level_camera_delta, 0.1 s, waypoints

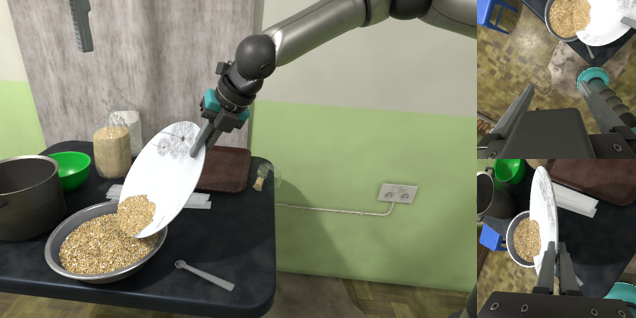R -68 276 547, -44 87 22, 88 37 29, 6. L -188 41 290, 0 100 0, 77 0 64, 80. Camera 510, 2 47 88, 100 -5 0

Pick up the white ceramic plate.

R498497499501500501495 L501500499
